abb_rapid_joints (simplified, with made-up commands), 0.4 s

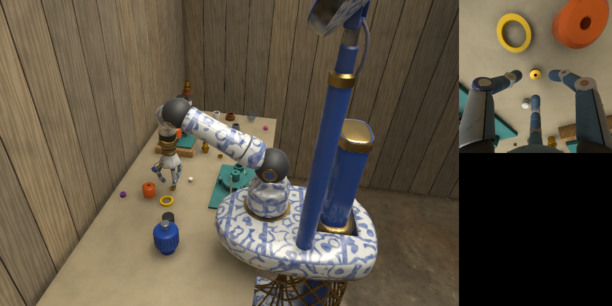R joints 4 63 -40 94 54 45 -13, 480 -264 58, 0 0 -100, 54 -84 0, 52, tips 0 -34 147, 29 17 146, -29 17 146. Torso joints 593. Base. Camera 94 875 1042, 9 -81 -57, -99 -14 3
MoveAbsJ [4.1,62.5,-40.2,94.0,54.3,45.0,-12.6], v10, fine, tool0;
g_MoveTo 51.7;
Set_thumb [0.0,-33.9,146.8];
Set_index [29.5,16.7,146.5];
Set_middle [-29.1,17.1,146.1];
Set_torso [592.9];
Set_base [0.0,0.0,0.0];

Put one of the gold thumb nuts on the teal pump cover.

MoveAbsJ [5.9,65.6,-37.8,92.6,55.9,42.6,-13.6], v80, fine, tool0;
g_MoveTo 45.4;
Set_thumb [0.0,-31.7,146.8];
Set_index [27.4,15.7,146.5];
Set_middle [-28.1,16.1,147.1];
Set_base [0.1,0.2,0.0];
